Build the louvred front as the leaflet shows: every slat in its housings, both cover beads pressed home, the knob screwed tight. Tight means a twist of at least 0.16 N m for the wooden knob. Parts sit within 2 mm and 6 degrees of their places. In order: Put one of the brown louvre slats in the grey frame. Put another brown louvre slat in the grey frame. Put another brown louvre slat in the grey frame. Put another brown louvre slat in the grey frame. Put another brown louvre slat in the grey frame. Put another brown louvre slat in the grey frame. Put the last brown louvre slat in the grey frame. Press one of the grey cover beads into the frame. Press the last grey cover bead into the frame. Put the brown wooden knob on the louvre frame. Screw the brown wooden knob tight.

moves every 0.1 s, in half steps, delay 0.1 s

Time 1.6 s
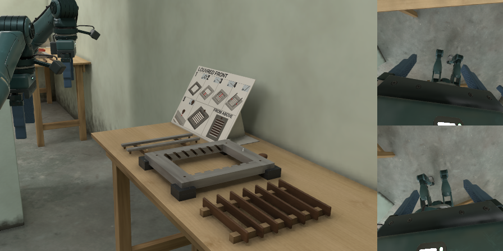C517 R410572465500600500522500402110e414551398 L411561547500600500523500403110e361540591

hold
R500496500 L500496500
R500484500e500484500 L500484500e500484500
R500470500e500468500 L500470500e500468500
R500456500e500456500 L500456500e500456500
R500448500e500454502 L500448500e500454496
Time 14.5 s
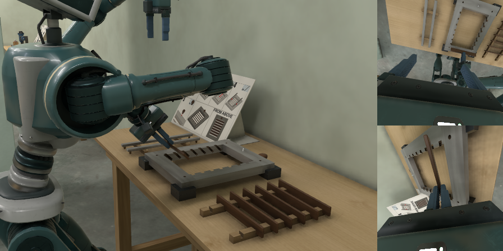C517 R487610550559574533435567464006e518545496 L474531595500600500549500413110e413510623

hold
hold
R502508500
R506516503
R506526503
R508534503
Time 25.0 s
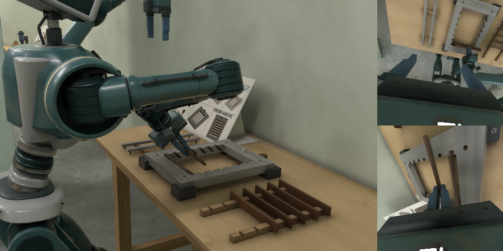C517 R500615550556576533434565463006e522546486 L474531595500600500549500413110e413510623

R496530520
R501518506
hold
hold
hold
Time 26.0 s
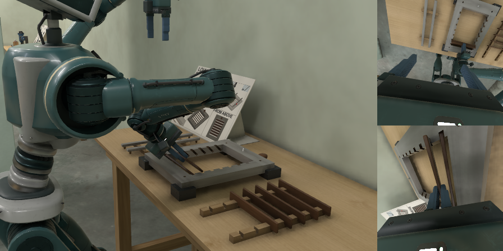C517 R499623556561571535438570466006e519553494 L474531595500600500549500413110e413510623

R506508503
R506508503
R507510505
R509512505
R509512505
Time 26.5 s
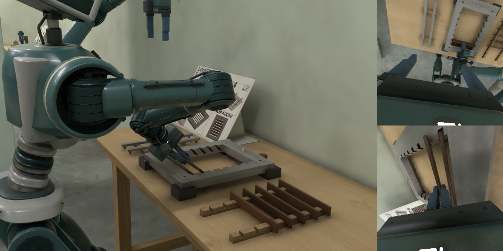C517 R501626557561571535438570465006e519554494 L474531595500600500549500413110e413510623

R509512505
R508510503
hold
R500502500
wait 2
R500502500500500502514
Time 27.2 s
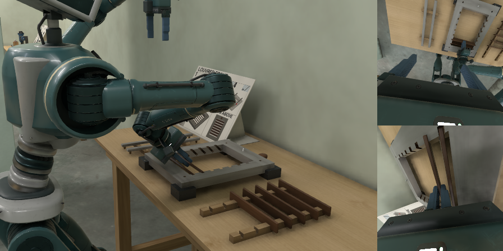C517 R503628558561571535438570465006e519555494 L474531595500600500549500413110e413510623

R500502500500500502505
R500500500
hold
hold
hold
R494490497
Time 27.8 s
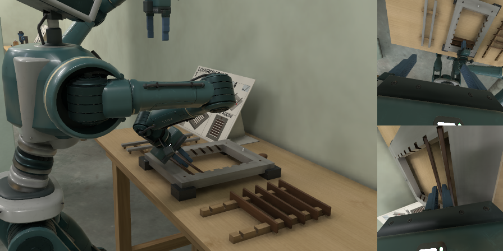C517 R502628558560572535437570465011e520555493 L474531595500600500549500413110e413510623

R485482492
R475472487
R474466485
R488468486
R504472484498500504503
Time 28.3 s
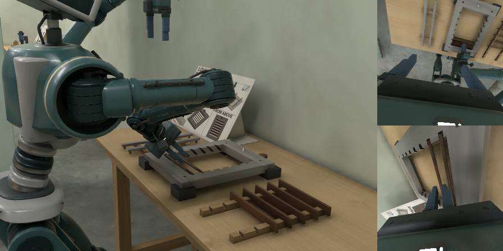C517 R498623556560572536437570465011e519553494 L474531595500600500549500413110e413510623

R521470474493500511500
R533468460490500517505
R543470445487500525500
R546474433485500528503e517460387
R549480429483500528500
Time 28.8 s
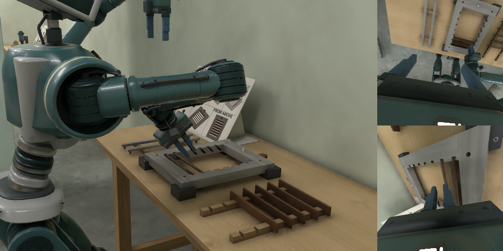C517 R505614545549582529428557460019e524545478 L474531595500600500549500413110e413510623

R549484429483500528503
R548488431482500530500
R551490430482500530500
R551494428483500528500
R553496430485500528505
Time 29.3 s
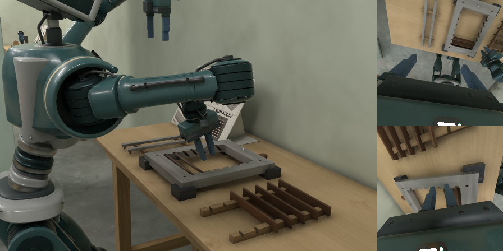C517 R518610526525596515417529453022e524540449 L474531595500600500549500413110e413510623

R553502428485500526500
R551506426485500524500
R551510426485500520500e485506456
R553512428488500517500e485506458
R553520430493500509500e485512460
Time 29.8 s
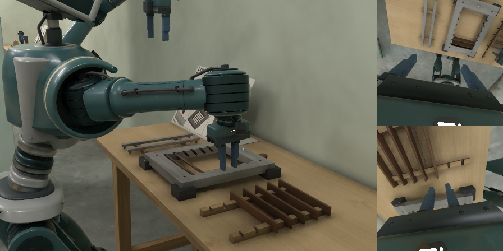C517 R532611507503600503413504451027e520542433 L474531595500600500549500413110e413510623

R550528431e483518458
R550542435e484520464
R545554445500500500500e487520472
R533566462
R519568478
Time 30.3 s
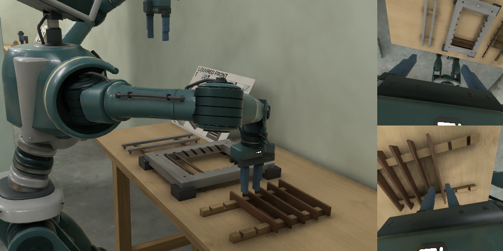C517 R544622490500600501413500451027e516546423 L474531595500600500549500413110e413510623

R507554491
R500538496
R500518500
R500506500
hold
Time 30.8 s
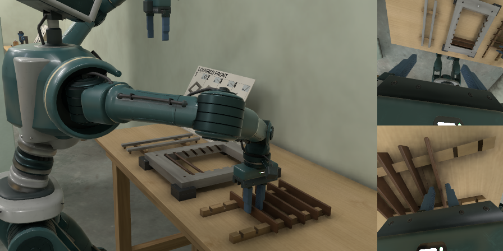C517 R546633488500600501413500451027e517551424 L474531595500600500549500413110e413510623

hold
R500498502500500500493
R500498502500502500473
hold
hold
R500500500
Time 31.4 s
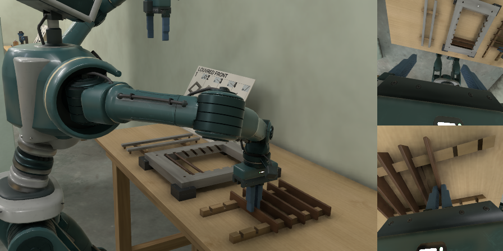C517 R546632489500600501412500452007e517551424 L474531595500600500549500413110e413510623

hold
R500500500500500500500
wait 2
R500492500
R500482500
R500472502
R498466502
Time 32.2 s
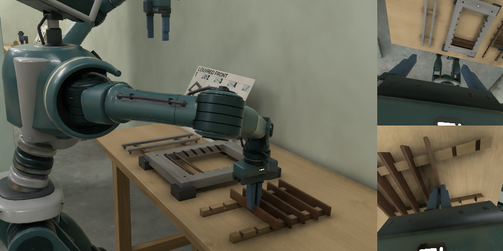C517 R546630489500600501413500452006e517550424 L474531595500600500549500413110e413510623

R496464502
R495464507
R485460524
R473454541
R463454560e516476534
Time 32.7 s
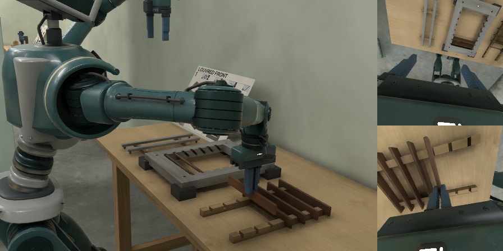C517 R543620492500600501412501452006e516547423 L474531595500600500549500413110e413510623

R455462573500500498500e520470549
R452472579503500492500
R450480583507500489500
R450484583510500483500
R450486585513500479500
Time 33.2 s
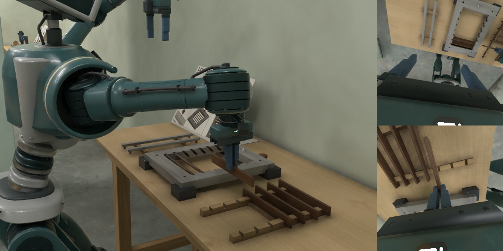C517 R531612512507600504413508452006e521542435 L474531595500600500549500413110e413510623

R449488587515498476500
R449494587517498474500
R452502583518500470500e510488584
R454506581518500470500
R457510577518500468500
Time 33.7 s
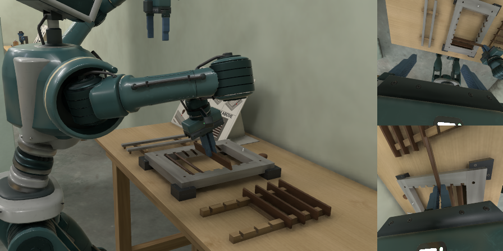C517 R518610534531594517418535454006e525539453 L474531595500600500549500413110e414510623

R459514572518500468500
R461516570520500468500
R466520568520500470500
R468528563515500474500
R471536557513500479500
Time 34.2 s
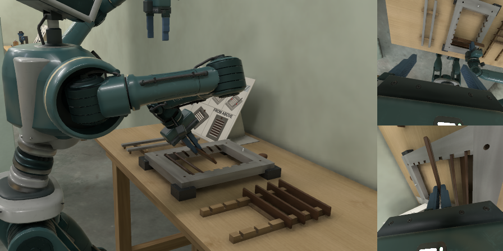C517 R508615553555578531432563462006e524542480 L474531595500600500549500413110e414510623

R483538538508500487500
R496532520e488518531
R501518506e497502510
hold
hold
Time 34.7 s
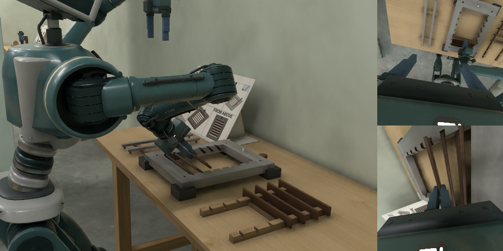C517 R506622560561571535437570465006e520549493 L474531595500600500549500413110e413510623

hold
R502502496
R502504496500498500500
R502504496
R502502498
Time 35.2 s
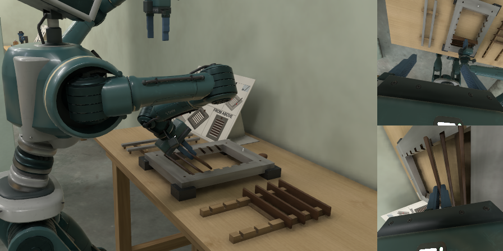C517 R506622560561572535438570465006e520549492 L474531595500600500549500413110e413510623

hold
hold
R502504500
R504508500502500502500
R506508501
R506508503
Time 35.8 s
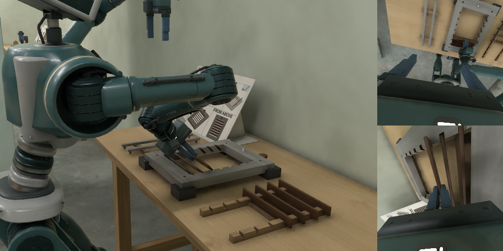C517 R507623560560572535437570465006e520550492 L474531595500600500549500413110e413510623

R508512503
R510512503
R512514503
R514514504
R514514504
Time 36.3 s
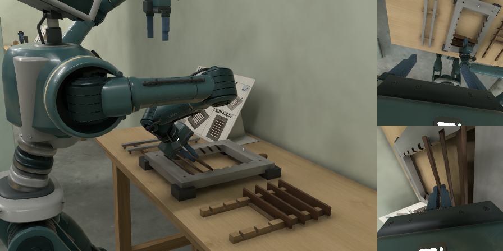C517 R508625561560572535437570465006e520551492 L474531595500600500549500413110e413510623

R512512501
R508510499
R506508499500502500500
hold
hold
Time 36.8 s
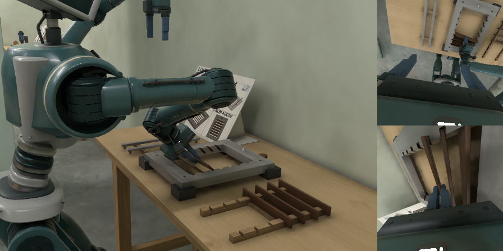C517 R509627562560571536438570465006e520552492 L474531595500600500549500413110e413510623

R502506496
R501504494500502502515
R501504494500502502504
hold
hold
hold
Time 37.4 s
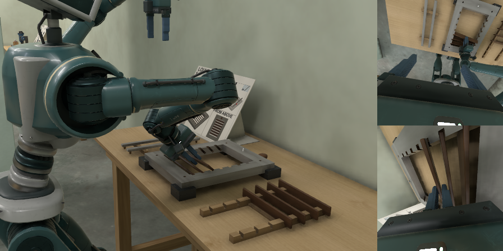C517 R510627561560572536437570465010e520552491 L474531595500600500549500413110e413510623

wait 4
R498502500
hold
hold
R500500500498500500490
hold
hold
hold
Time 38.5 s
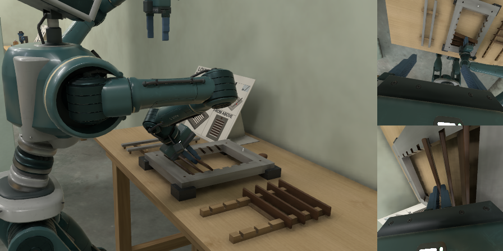C517 R510627561560572535438570465006e520552492 L474531595500600500549500413110e413510623

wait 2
R496498498502498502500
R495494495504496502500
R491492493506494503500
R491490493505494505500
R492492497505494505500
R494494497504496502500
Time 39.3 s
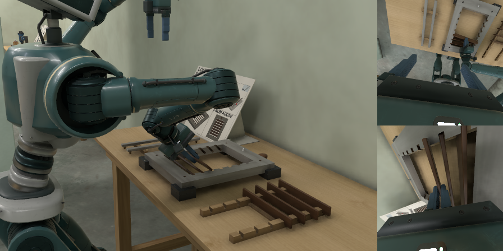C517 R508625560558571540438570465006e521551489 L474531595500600500549500413110e413510623

R498496500502496500500
hold
hold
hold
R498498502500498500500
R498496504502496500500
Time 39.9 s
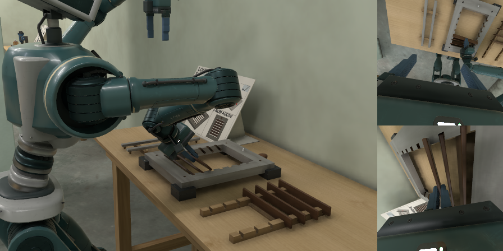C517 R507624560556571543438570465006e522551487 L474531595500600500549500413110e413510623

R500498504502496502500
hold
R500502502502498500500
R502506502504498500500
R504508502504498502500
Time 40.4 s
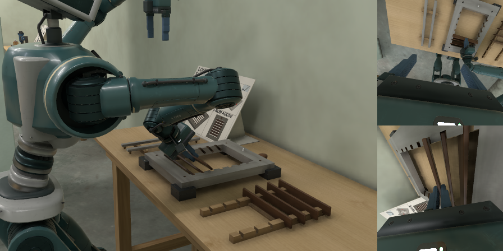C517 R507624560554571545438570464006e522550486 L474531595500600500549500413110e413510623

R503508504502498502500
R505508505502498502500
R506510503502496502500
R506508503502498500500
R502504500
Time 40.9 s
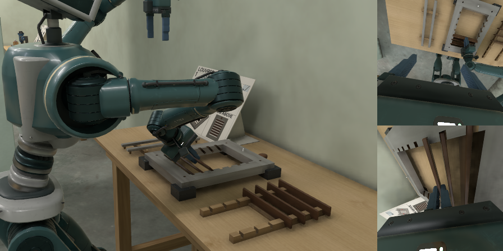C517 R509626561552571548438570465006e523552484 L474531595500600500549500413110e413510623

hold
hold
R500500500500500500515
R500500500500500500505
hold
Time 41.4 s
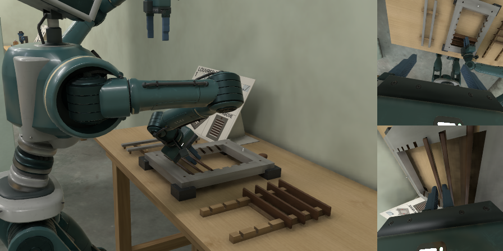C517 R509626561552570548438570465012e523552483 L474531595500600500549500413110e413510623

hold
hold
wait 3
R493492495
R487484488
R480472482
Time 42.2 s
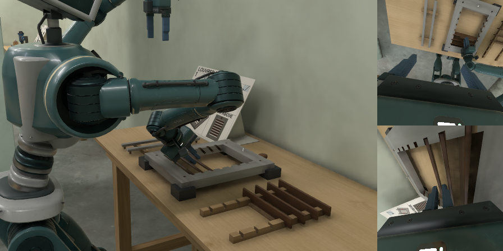C517 R508625560552570548438570465011e523552483 L474531595500600500549500413110e413510623

R478466479
R488466484498500502500
R504472486495500505503
R521470476491502509500e507456461
R535468462486502514500
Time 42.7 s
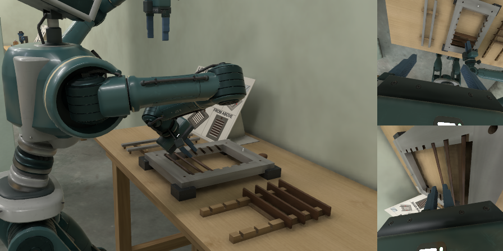C517 R506618556550573547436568464014e524547480 L474531595500600500549500413110e413510623

R544470449481502522500
R549474441479502526505
R552478436479504526500
R550484433479504526503
R550490433477502525500
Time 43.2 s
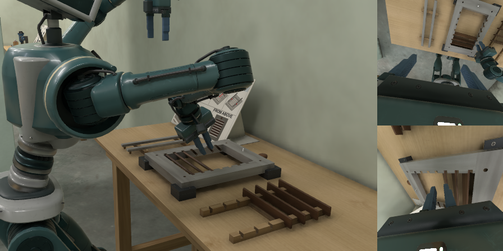C517 R517611543537587533425549456019e525536460 L474531595500600500549500413110e413510623

R552492434477502525500e489484442
R552496432479502526500
R555496430479504526505
R555500428479502524500
R555504426479502522500
